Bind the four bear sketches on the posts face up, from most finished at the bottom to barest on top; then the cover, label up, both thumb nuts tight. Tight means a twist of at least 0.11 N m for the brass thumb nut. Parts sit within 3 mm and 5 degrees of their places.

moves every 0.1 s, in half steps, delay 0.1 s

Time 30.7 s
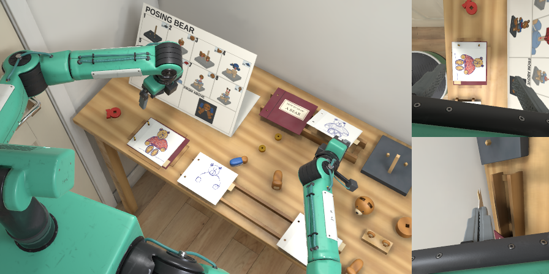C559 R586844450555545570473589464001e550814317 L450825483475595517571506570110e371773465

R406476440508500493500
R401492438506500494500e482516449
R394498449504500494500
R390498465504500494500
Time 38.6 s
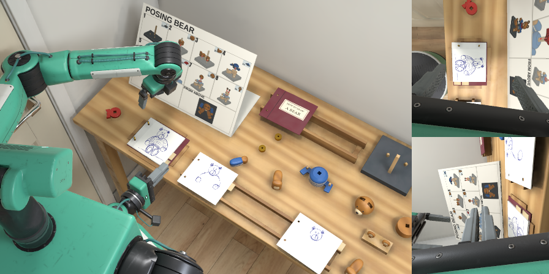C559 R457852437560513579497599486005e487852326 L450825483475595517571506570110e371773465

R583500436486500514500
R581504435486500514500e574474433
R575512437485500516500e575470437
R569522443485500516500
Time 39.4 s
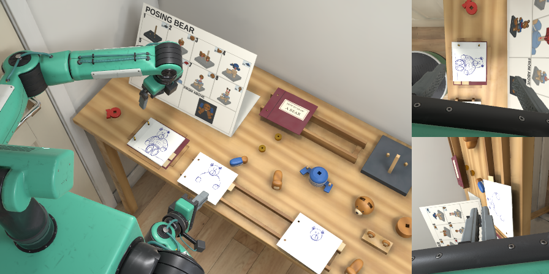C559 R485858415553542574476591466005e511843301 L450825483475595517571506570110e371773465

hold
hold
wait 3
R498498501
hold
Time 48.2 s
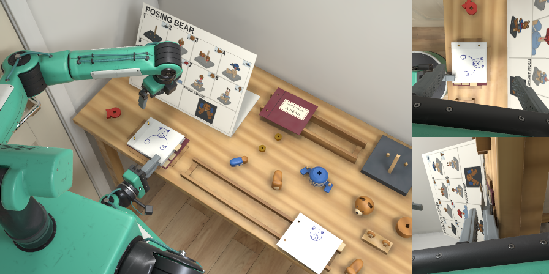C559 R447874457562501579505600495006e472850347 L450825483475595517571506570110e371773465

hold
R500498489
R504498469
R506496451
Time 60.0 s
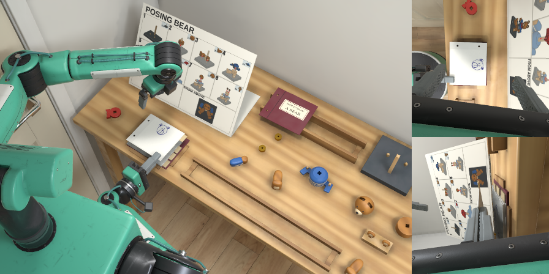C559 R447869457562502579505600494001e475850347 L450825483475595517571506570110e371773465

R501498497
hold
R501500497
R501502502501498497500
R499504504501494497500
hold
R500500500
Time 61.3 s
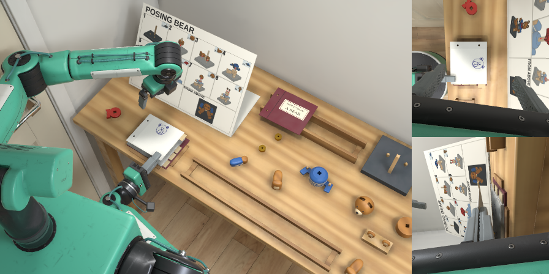C559 R447870458560501580506600494001e475850347 L450825483475595517571506570110e371773465

R501510497
R501514497
R500514500e500496511
R500508500
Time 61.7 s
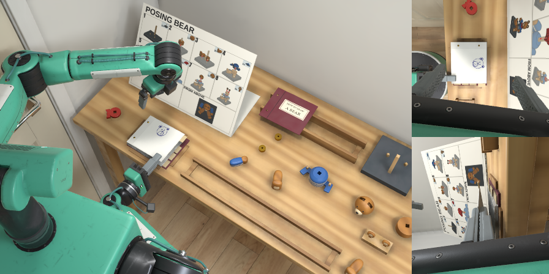C559 R447873458560502580506600494001e475850348 L450825483475595517571506570110e371773465

hold
hold
hold
R501498497501500502514
R501498497501500502507
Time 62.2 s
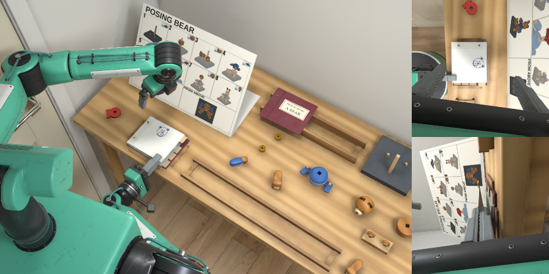C559 R447873458560502580505600494002e475849348 L450825483475595517571506570110e371773465

hold
hold
hold
R499498498
R500498487
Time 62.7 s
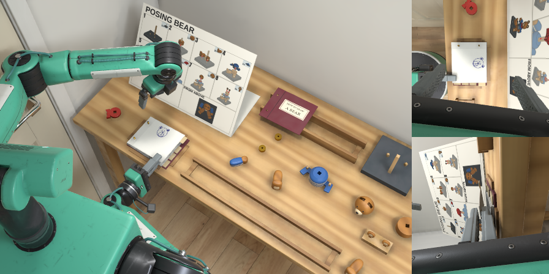C559 R447874458560502580505600494005e475849348 L450825483475595517571506570110e371773465

R504498469
R506498451
R507496442
R507474449
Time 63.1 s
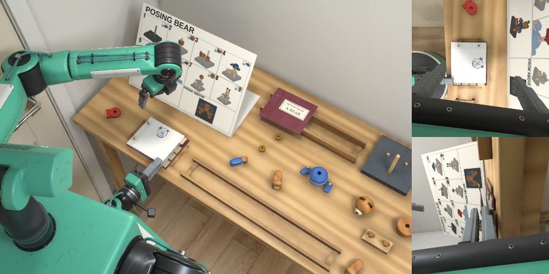C559 R448873453560502580505600494005e477850343 L450825483475595517571506570110e371773465

R506438464
R512412481498500501500
R523404494494500506500e531498493
R547418506493500509500e542494500
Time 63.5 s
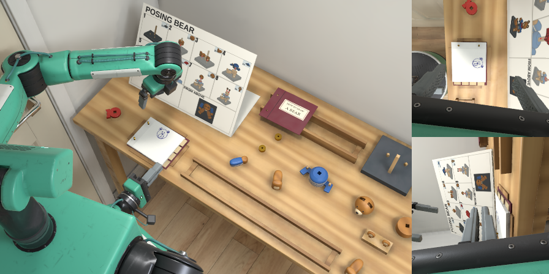C559 R450861445559504580504600492005e484851336 L450825483475595517571506570110e371773465

R574442518491500510500e556490501
R595468523492498507500
R605484526494498506500
R608496529494500506500
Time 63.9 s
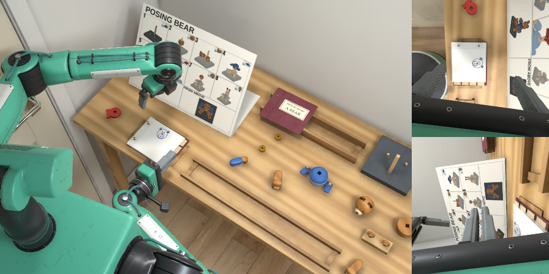C559 R466850449558513580497599486005e497849335 L450825483475595517571506570110e371773465

R604500530494500506500
R603500531496500506500
R602500529496500506500e566474506
R601500527495500504500
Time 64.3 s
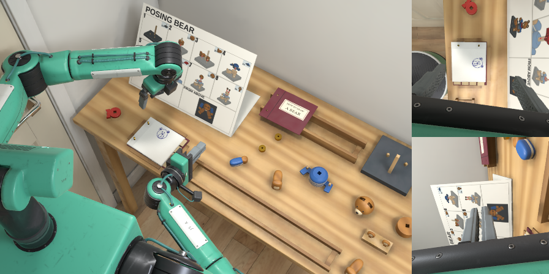C559 R488850456557519580493598482005e510844335 L450825483475595517571506570110e371773465

R601500527493498505500
R603502527494498506500
R603500527494500506500
R601500527494500506500
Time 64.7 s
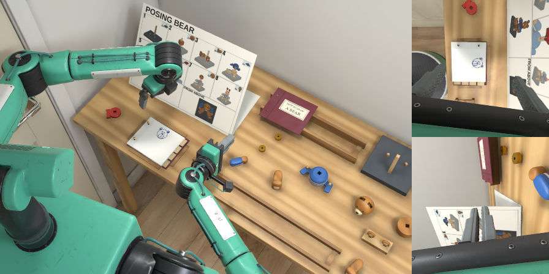C559 R507851461556524579490597478005e519840335 L450825483475595517571506570110e371773465

R602496529496498506500e553462511
R604496528495498504500e552460513
R604496528493500505500e546462515
R599500528492500507500e540464517
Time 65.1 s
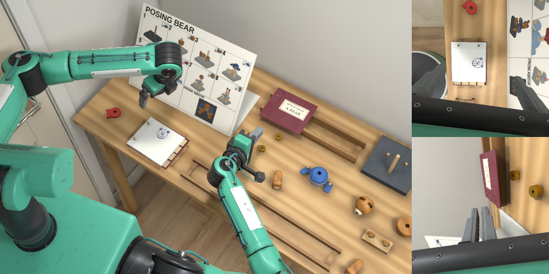C559 R532851468554530579486595474005e532831336 L450825483475595517571506570110e371773465

R596502525491498510500e539462520
R579508518491498510500e534466518
R548512510489498510500e523474515
R520512501490498508500e513484512
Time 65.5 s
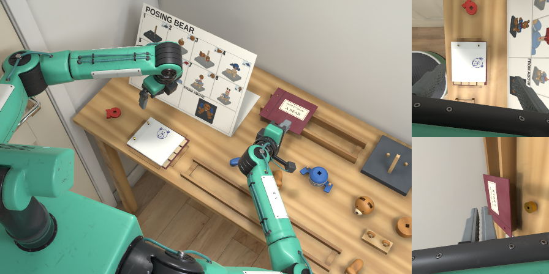C559 R550853473551538577480592468005e539824339 L450825483475595517571506570110e371773465

R504504499
hold
R497498499
hold
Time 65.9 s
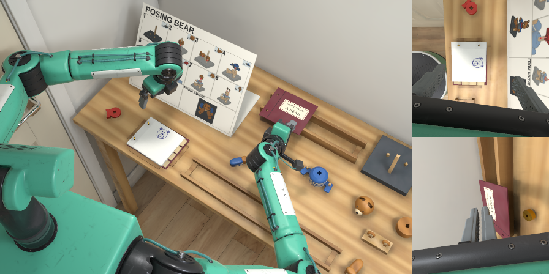C559 R552854473550542576477591465005e540823339 L450825483475595517571506570110e371773465

hold
hold
R496496499
hold
R496496499
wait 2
R501506502500500500540
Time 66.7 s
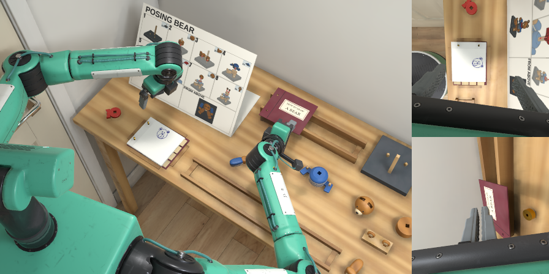C559 R551854473550542576477591465005e540823339 L450825483475595517571506570110e371773465

R505514507501502502540
R505520509501502502540
R506520511500500500540
R507520508500500500540
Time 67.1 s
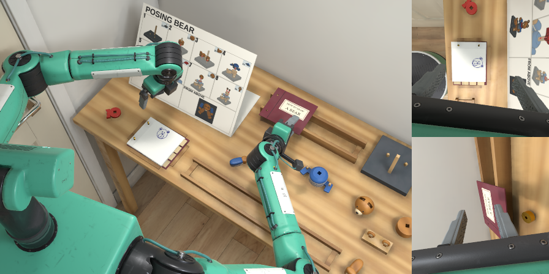C559 R553857475550542576476591465056e538824341 L450825483475595517571506570110e371773465

R507518508
R507516508
R506512511
R509506512
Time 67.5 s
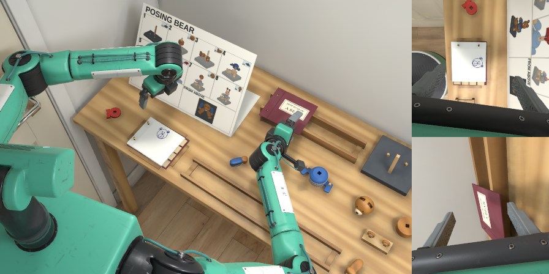C559 R555862477550543576476591465085e537825344 L450825483475595517571506570110e371773465

R509502512
R506500511
R503500509
R505498507
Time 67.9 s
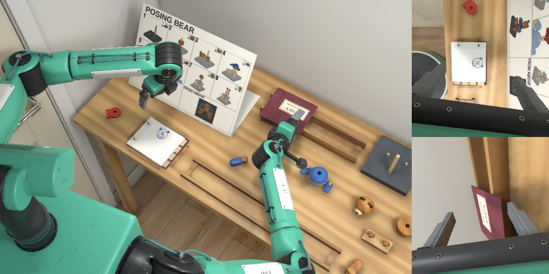C559 R556863479550543576476591465085e536825345 L450825483475595517571506570110e371773465

R505496507
R505496507
R503498508
R501498504
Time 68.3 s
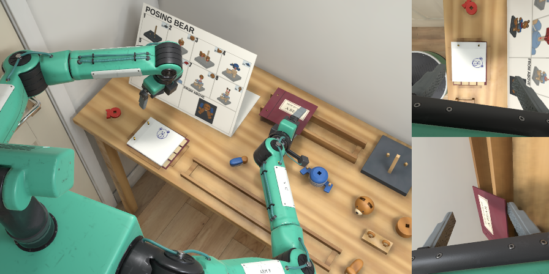C559 R558863481550543576476590465085e536824348 L450825483475595517571506570110e371773465

hold
hold
hold
R497496499500500500460
R497496499500500500460
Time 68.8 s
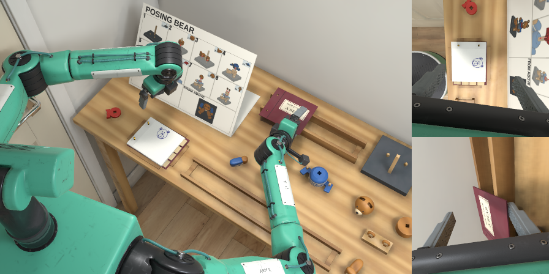C559 R558863482550543576476590465085e536824348 L450825483475595517571506570110e371773465

R497496499500500500460
R499498498500500500460
R499498498500500500461
hold
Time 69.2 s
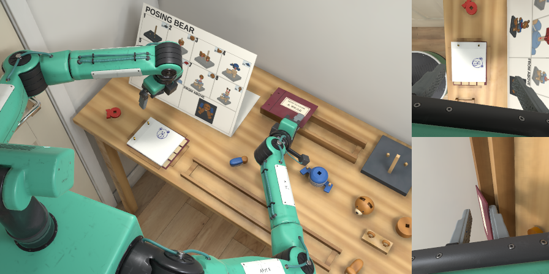C559 R558863482550543576476590465008e536824348 L450825483475595517571506570110e371773465

R497496499
hold
R494490494
R488476483
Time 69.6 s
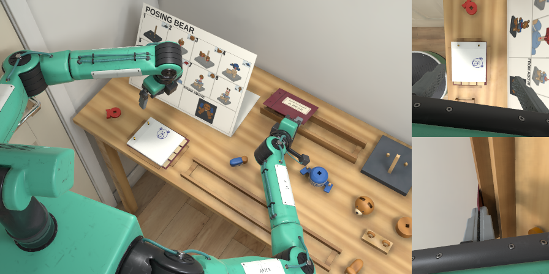C559 R558862481550543575476590465002e536824348 L450825483475595517571506570110e371773465

R482458474
R479444471501500497500
R481424477
R483402489503500497500
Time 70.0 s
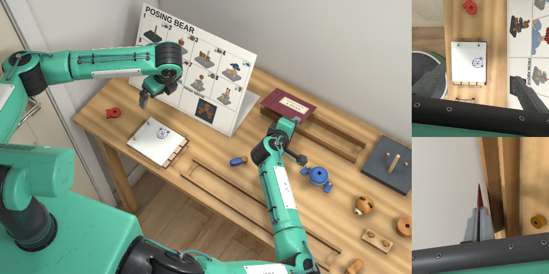C559 R554852476550542576476591465002e540822343 L450825483475595517571506570110e371773465

R488384496
R487382498503500497500
R489382498503502497500e526464518
R489382498505502496500
